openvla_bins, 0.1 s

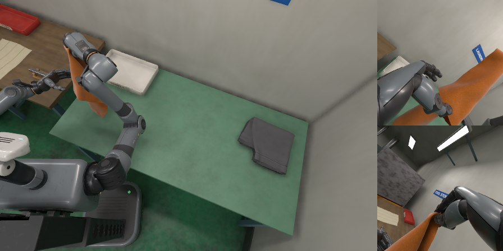R -463 -309 805, -60 -22 77, -40 -75 -53, 1, tips 17 37 124, 24 53 126, 6 54 125, -13 48 121. L -591 -218 1005, 98 20 -1, -19 88 -44, 76, tips 16 0 123, 28 -93 125, 6 -93 125, -17 -93 121. Base. Camera 1162, 8 -44 -90

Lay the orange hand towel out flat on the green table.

128 128 128 128 128 128 0 128 128 128 128 128 128 128 128 128 128 128 128 134 129 128 128 128 127 201 128 128 128 128 128 128 128 128 128 128 128 128 128 128 128
